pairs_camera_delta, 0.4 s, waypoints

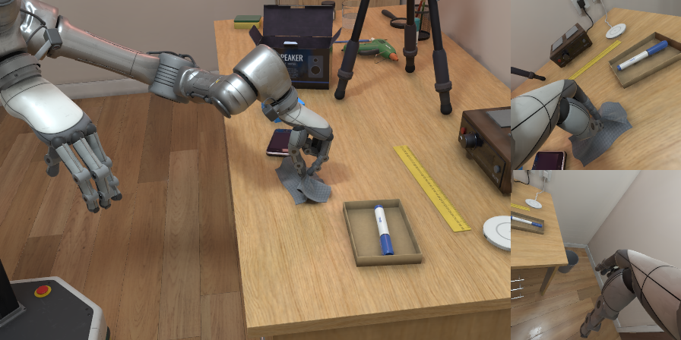R -239 13 756, 5 84 54, 77 31 -55, 104, tips 9 -10 133, 25 112 135, 7 113 135, -11 113 131. L 104 0 1110, -8 85 52, -98 1 -18, 0, tips 17 -43 133, 18 -59 133, 7 -48 68, -11 -46 60. Camera 656, -6 -84 -54

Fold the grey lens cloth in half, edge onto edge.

R: position x=+0 y=+0 z=+0 rotation rx=+0.0 ry=+0.0 rz=-0.1 | L: position x=+0 y=+1 z=+1 thumb thumb_x=+0 thumb_y=-9 thumb_z=-3 index index_x=+1 index_y=+8 index_z=-3 middle middle_x=+0 middle_y=+0 middle_z=+0 ring ring_x=+0 ring_y=+1 ring_z=+1
